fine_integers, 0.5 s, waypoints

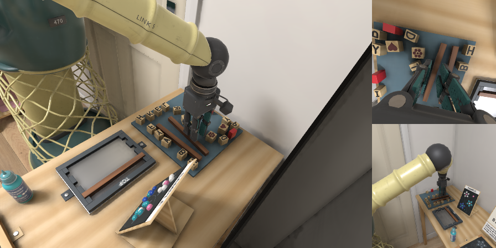R 789 22 58, 0 0 -100, -20 -98 0, 22. Camera 1002 -379 536, -37 60 -71, 79 61 10
78881,2206,5782,31228,-3229,7,2242

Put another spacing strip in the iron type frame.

78943,1698,5340,31231,-3251,15,2242
